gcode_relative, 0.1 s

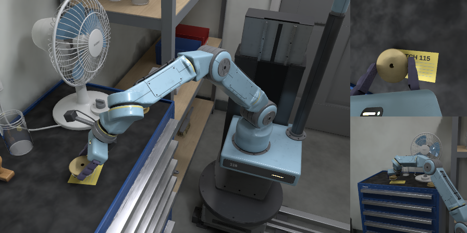R 636 -424 48, 31 -56 -77, -87 -48 0, 68. Base. Camera 1136 -7 668, -75 -24 -62, -32 95 2

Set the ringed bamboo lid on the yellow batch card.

G91 G1 X-3.8 Y-1.2 Z-1.0 A0.0 B0.0 C0.0 S58.9
